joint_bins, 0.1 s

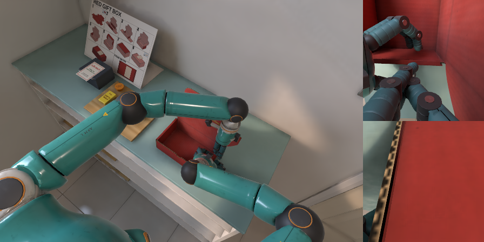R joints 109 40 -99 110 41 -78 21, 557 -38 853, 69 -4 -72, 4 100 -3, 23, tips 0 -21 129, 12 19 130, -12 19 130. L joints 113 23 -76 57 95 -88 -122, 572 -50 930, 0 -5 -100, 100 -1 0, 0, tips 0 -24 142, 12 -16 156, -12 -23 157. Torso joints 430. Base. Camera 158 -110 1645, 49 29 -82, 59 -80 7

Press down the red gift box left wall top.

128 128 128 128 128 128 128 45 128 128 128 128 128 128 128 128 128 128 128 128 128 128 128 128 0 128 128 128 128 128 128 128 128 128 128 128 128 128
